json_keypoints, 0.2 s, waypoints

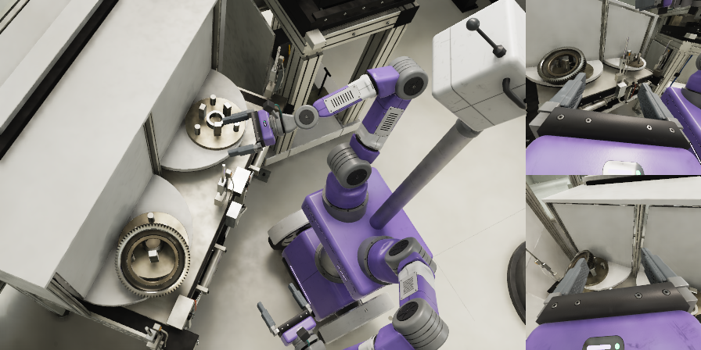R 369 -352 1058, 91 -28 -30, -28 -96 5, 94. L 425 89 902, 8 -99 -10, -100 -8 -2, 94. Camera 725 246 2221, -30 -35 -89, -88 45 12
{"right": {"points": [259.7, -319.0, 1093.9, 385.2, -297.7, 1055.8, 353.6, -407.1, 1061.1]}, "left": {"points": [415.0, 208.4, 914.8, 367.9, 84.9, 901.0, 481.5, 94.0, 903.5]}}

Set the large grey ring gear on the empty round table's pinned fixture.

{"right": {"points": [334.8, -349.7, 1087.4, 447.4, -310.8, 1034.8, 437.2, -411.3, 1035.5]}, "left": {"points": [489.2, 155.9, 903.8, 472.7, 29.8, 881.8, 560.2, 58.3, 858.0]}}
